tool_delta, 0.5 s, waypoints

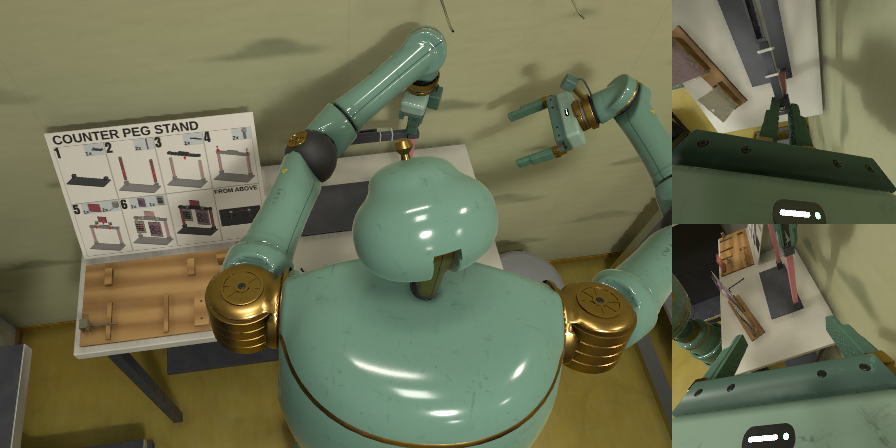R 375 1002 799, -82 57 0, 1 0 100, 110. L 160 1003 837, 1 100 0, 32 0 95, 14. Base. Camera 1232, 0 86 51, 100 0 0

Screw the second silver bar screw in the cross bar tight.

R500500500 L500500500499500429500 B500500500
